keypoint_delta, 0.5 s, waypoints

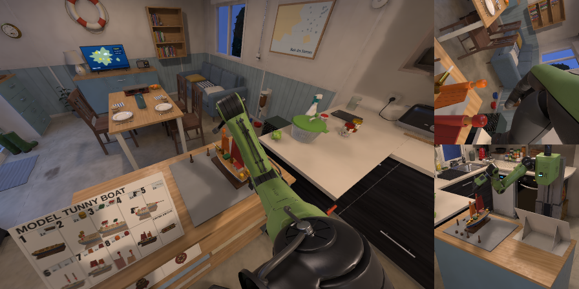R 80 353 553, 50 81 31, -44 -7 90, 26, tips 15 18 124, 15 76 125, 6 44 74, -10 40 66. Base. Head -34 40. Camera 703, 0 64 76, 100 0 0

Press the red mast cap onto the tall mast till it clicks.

R498483493504500508488488532t500491500i500510500m500500500r500500500 B500500500
